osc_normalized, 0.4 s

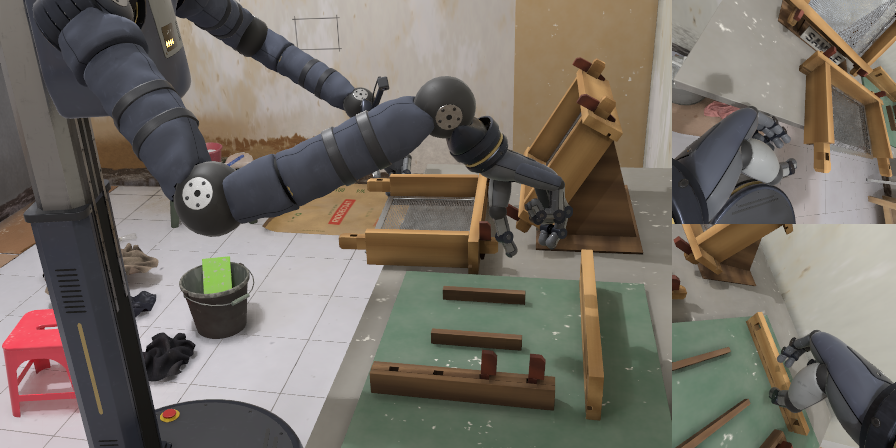R 654 -379 967, 9 -17 -98, 92 38 2, 39, tips 15 20 124, 24 74 126, 7 74 126, -10 40 66, -21 39 60. L 472 188 845, -24 -90 -37, -86 3 50, 24, tips 15 -27 124, 21 -67 125, 4 -66 125, -13 -67 122, -28 -69 109. Camera 472 -1287 1413, -7 91 -41, 100 4 -8

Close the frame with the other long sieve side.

[0.175, -0.080, -0.103, 0.129, 0.029, -0.387, 0.19, 0.000, 0.000, 0.000, 0.000, 0.000, 0.000, 0.000, 0.000, 0.000, 0.000, 0.000, 0.000, 0.000, 0.000, 0.000, -0.009, 0.028, -0.004, 0.000, 0.000, 0.000, 0.49, 0.000, 0.000, 0.000, 0.000, 0.000, 0.000, 0.000, 0.000, 0.000, 0.000, 0.000, 0.000, 0.000, 0.000, 0.000]
